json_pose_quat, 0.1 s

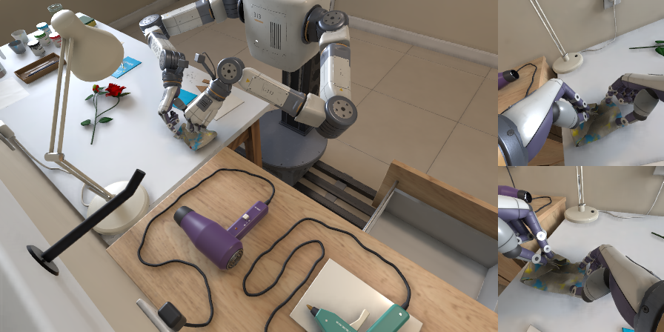R 582 -15 765, 2 59 -81, 100 -3 0, 26, tips 16 18 125, 15 76 125, 6 44 75, -10 40 66, -21 39 59. L 588 59 812, 8 -36 -93, -100 -3 -7, 0, tips 14 -34 125, 24 -47 125, 7 -48 126, -10 -43 56, -22 -42 51. Base. Camera 955 670 1445, -43 -45 -78, -65 76 -8
{"right": {"position": [0.582, -0.015, 0.765], "rotation": [0.216, -0.682, -0.662, -0.223], "gripper": 0.026, "thumb": [0.016, 0.018, 0.125], "index": [0.015, 0.076, 0.125], "middle": [0.006, 0.044, 0.075], "ring": [-0.010, 0.040, 0.066], "little": [-0.021, 0.039, 0.059]}, "left": {"position": [0.588, 0.059, 0.812], "rotation": [0.101, 0.701, -0.688, 0.156], "gripper": 0.000, "thumb": [0.014, -0.034, 0.125], "index": [0.024, -0.047, 0.125], "middle": [0.007, -0.048, 0.126], "ring": [-0.010, -0.043, 0.056], "little": [-0.022, -0.042, 0.051]}, "base": [0.000, 0.000, 0.000]}

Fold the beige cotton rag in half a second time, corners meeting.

{"right": {"position": [0.584, -0.015, 0.763], "rotation": [0.216, -0.682, -0.662, -0.222], "gripper": 0.030, "thumb": [0.015, 0.014, 0.125], "index": [0.015, 0.080, 0.125], "middle": [0.006, 0.043, 0.074], "little": [-0.021, 0.039, 0.060]}, "left": {"position": [0.588, 0.059, 0.811], "thumb": [0.016, -0.050, 0.120], "index": [0.022, -0.042, 0.123], "middle": [0.006, -0.042, 0.122], "ring": [-0.010, -0.042, 0.056], "little": [-0.021, -0.041, 0.052]}}
